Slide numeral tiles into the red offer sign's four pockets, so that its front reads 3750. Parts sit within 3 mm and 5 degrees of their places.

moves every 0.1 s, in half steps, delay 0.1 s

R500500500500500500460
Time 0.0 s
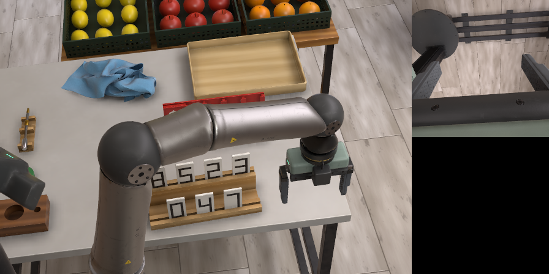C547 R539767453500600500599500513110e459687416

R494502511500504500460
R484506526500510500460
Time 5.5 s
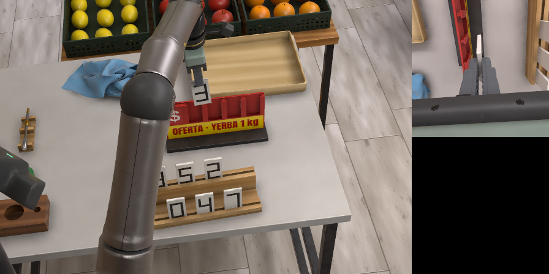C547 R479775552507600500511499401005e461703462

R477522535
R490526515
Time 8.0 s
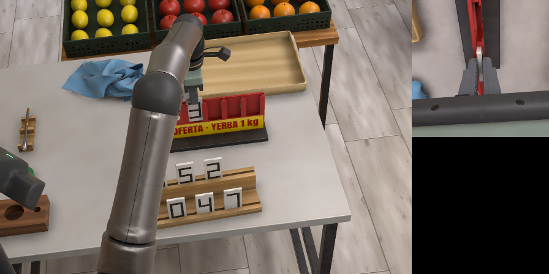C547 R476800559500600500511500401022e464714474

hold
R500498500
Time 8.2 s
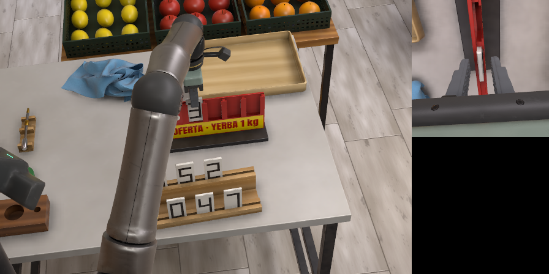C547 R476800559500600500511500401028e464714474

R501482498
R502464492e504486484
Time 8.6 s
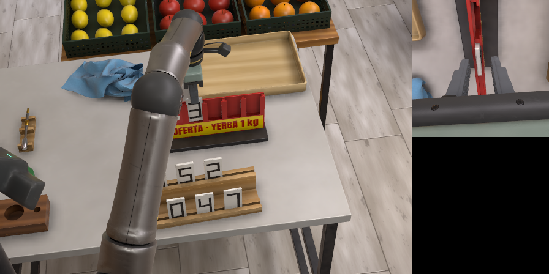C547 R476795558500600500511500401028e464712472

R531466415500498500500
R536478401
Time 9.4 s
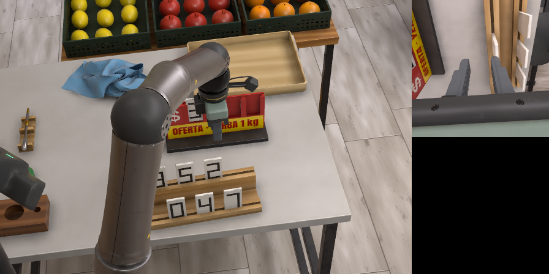C547 R491788515500600500514500401028e461693440

R536528406500498500500
R531536419
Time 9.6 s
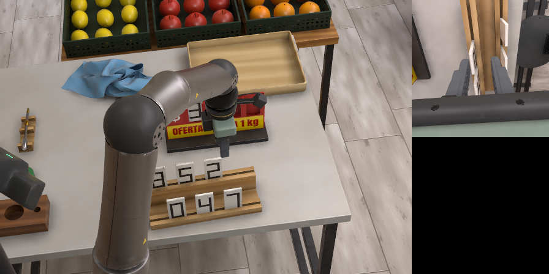C547 R495791504500600501515501401028e459690434

R521538448
R509534473
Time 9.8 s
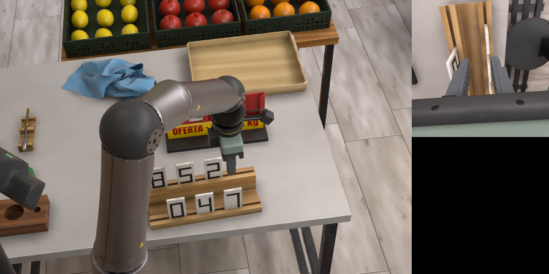C547 R498795496500600500515501401028e458689430

R502520492
R501506498
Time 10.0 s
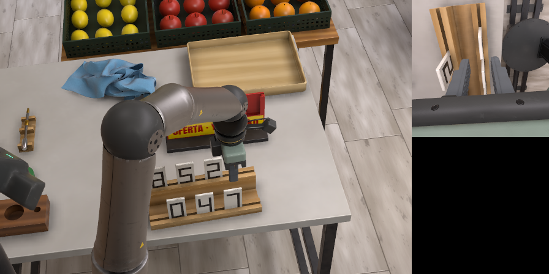C547 R498799494500600500515500401028e458689430

hold
hold
R500516500
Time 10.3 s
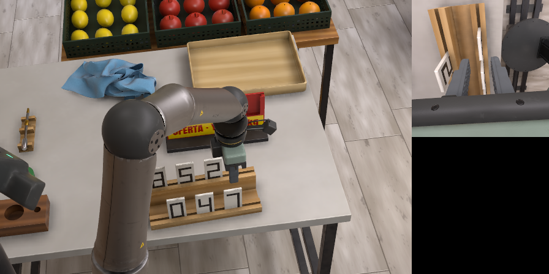C547 R498799494500600500515500401028e459689431

R500536500
R501556503500498500500e529512522
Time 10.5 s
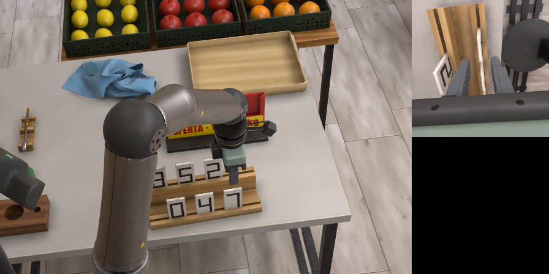C547 R498801494500600500515500401028e459690431

R499564502
R500556500
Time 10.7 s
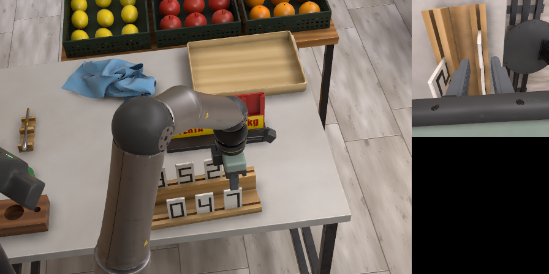C547 R498808495500600500516500401028e462691434

R499540502
R500520500
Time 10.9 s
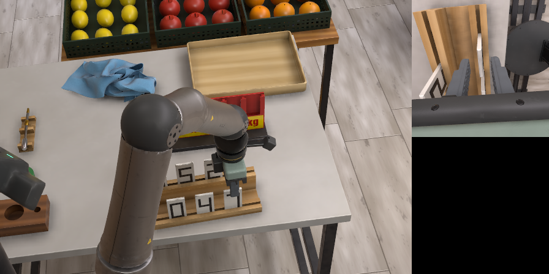C547 R498813495500600500516500401028e465693437

hold
hold
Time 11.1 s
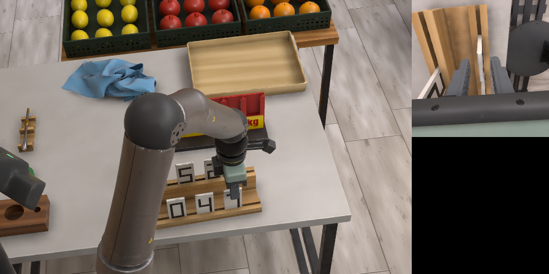C547 R498815495500600500516500401028e466693438

R500500500
R500500500498500499472
hold
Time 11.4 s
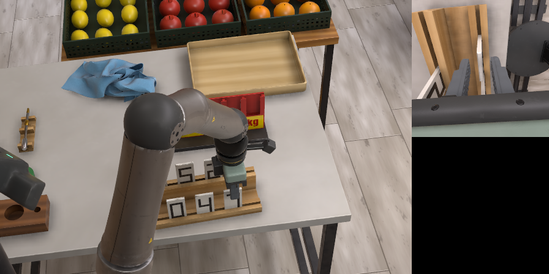C547 R498815495500600500516500401028e466693438

R500500500500500500500
hold
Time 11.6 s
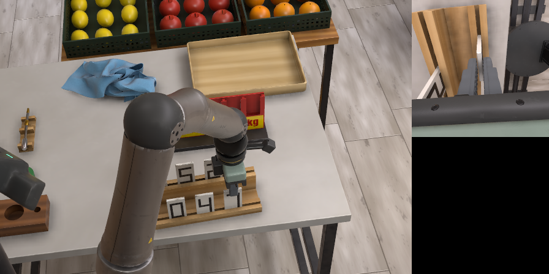C547 R498815495500600499516499401005e466693438

R500498500
R500482500
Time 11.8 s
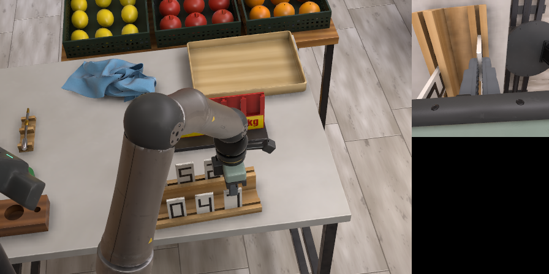C547 R498815495500600500516500401005e466693438

R499462502
R497438505
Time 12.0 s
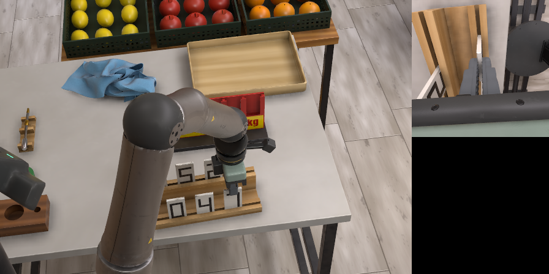C547 R498813495500600500516500401005e465693437

R495418509
R492406520501502498500
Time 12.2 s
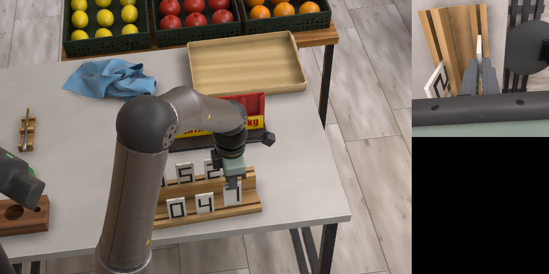C547 R498807495500600500516500401005e462691434

R488404532
R482412547499502497500
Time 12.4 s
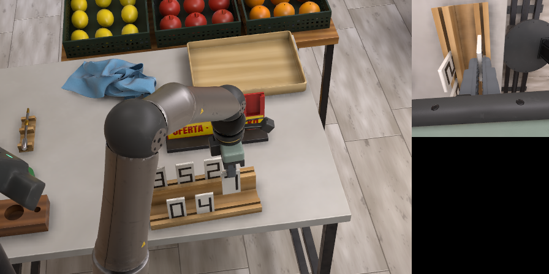C547 R497797497501600500515500401005e458689431

R481422562499502497500
R480438577500502496500
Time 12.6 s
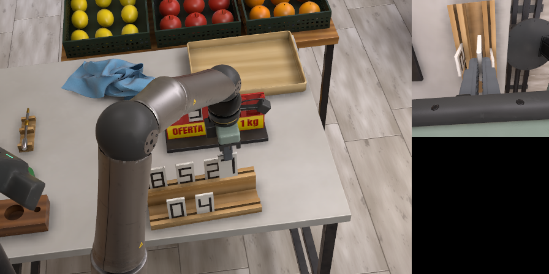C547 R496786502502600500515500401005e456689430

R479450586
R478462593502502496500
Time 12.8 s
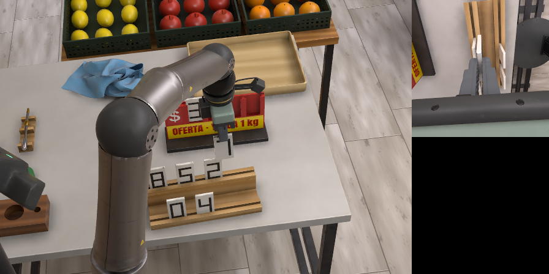C547 R493779510503600500514499401005e456689433

R483472597502502496500e527524561
R485482601500502496500
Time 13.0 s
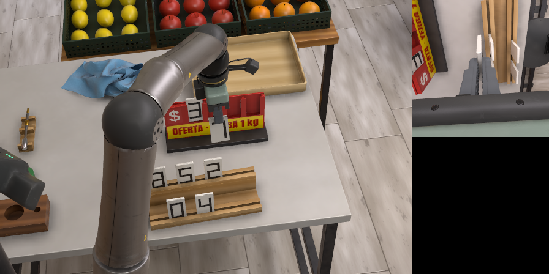C547 R491775520504600500513500401005e458691438

R487492602
R487502602502502496500
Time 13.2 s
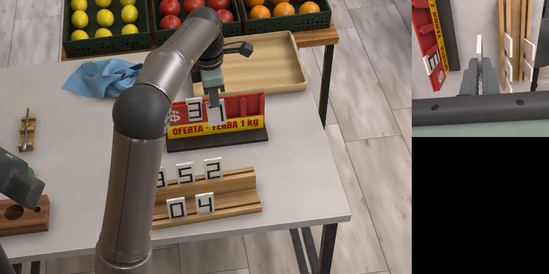C547 R490772531506600500512499401005e462695446

R491508599
R492518593
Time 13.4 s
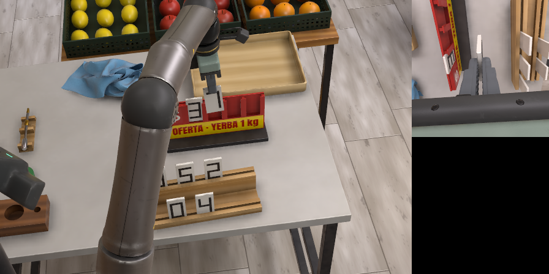C547 R488772542507600500512499401005e464700455

R496526581501502498500
R498532551
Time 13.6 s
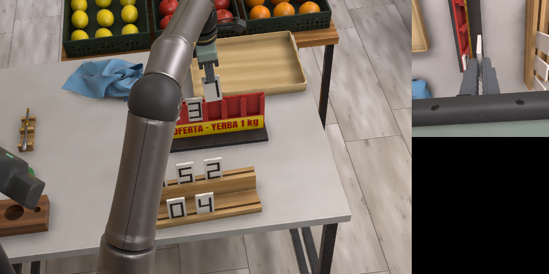C547 R488774553507600500511499401005e465706465

R500532522
R499518506
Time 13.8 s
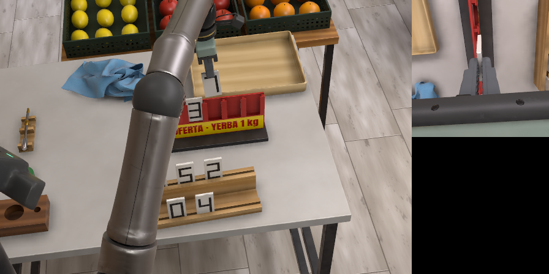C547 R487778559508600500510499401005e465711471

R499506502
hold
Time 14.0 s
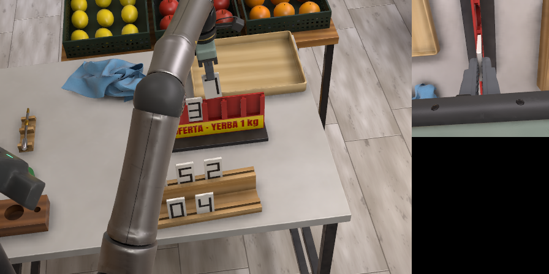C547 R487780560508600500510499401005e465712472

hold
R503506499
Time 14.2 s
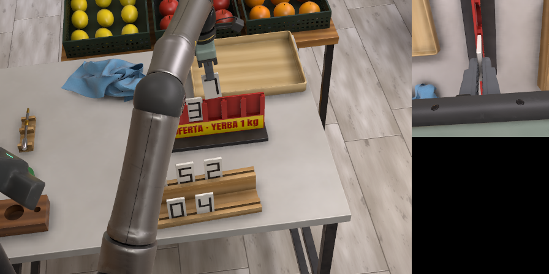C547 R487780560508600500510499401005e465712472

R502512501
R501514503
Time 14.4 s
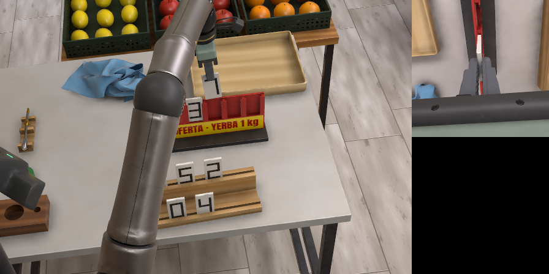C547 R488780560508600500510499401005e465712472

R500512504
R497510501501500498500
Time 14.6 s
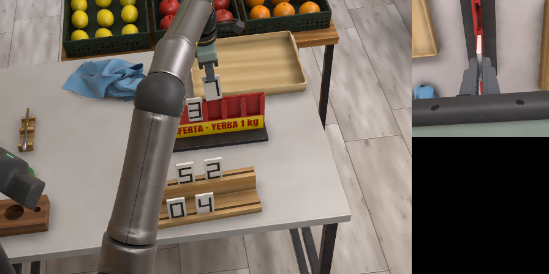C547 R488782560508600500510499401005e466713472

R496512500500500500500
R501518498501500507500
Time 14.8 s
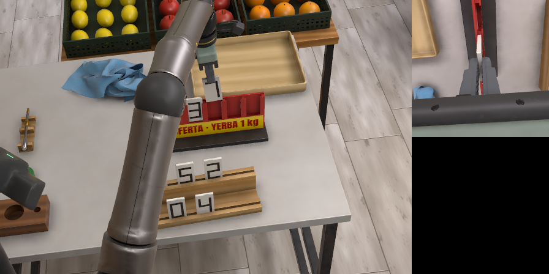C547 R488783561509600500510499401005e465713472

R509530500500500513500
R507546499498500512500e529518506
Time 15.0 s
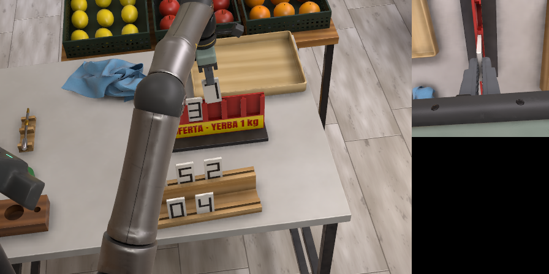C547 R488785560507600500510500401005e466713472

R504556500499500506500
R503554499500500504500
